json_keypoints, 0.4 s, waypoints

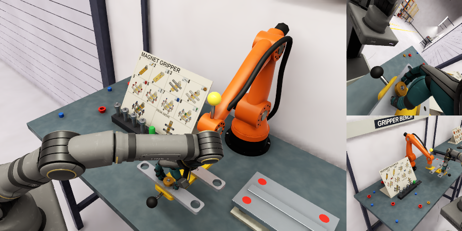R 468 -151 165, 0 0 -100, -33 94 0, 44, tips 13 11 104, 18 68 105, 3 68 105. Base. Camera 204 -597 782, 42 68 -60, 86 -52 1
{"arm": {"points": [467.8, -151.1, 284.9, 478.5, -180.8, 164.7, 457.4, -120.3, 165.0], "thumb": [12.9, 11.0, 104.4], "index": [18.0, 67.6, 105.0], "middle": [3.1, 67.8, 105.0]}, "base": [0.0, 0.0, 0.000]}

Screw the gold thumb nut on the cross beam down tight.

{"arm": {"points": [467.1, -150.4, 285.3, 477.3, -177.8, 165.4, 457.9, -123.1, 165.2], "thumb": [12.9, 15.5, 104.4], "index": [18.0, 63.6, 105.0], "middle": [3.1, 63.8, 105.0]}, "base": [-0.2, 0.0, 0.000]}
